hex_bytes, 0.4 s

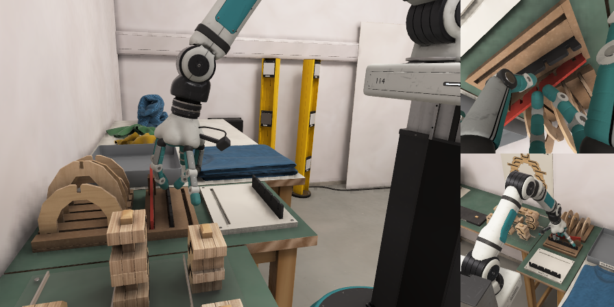R -124 235 618, -22 98 -2, -94 -22 -25, 14, tips 0 -15 146, 113 -37 129, 9 12 147, -9 12 147, -113 -37 129. Base. Camera 320, 1 26 96, 100 -2 0

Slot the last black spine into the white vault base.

8088108A2800800800E86800800800800800800800800800800800800800800800800800800
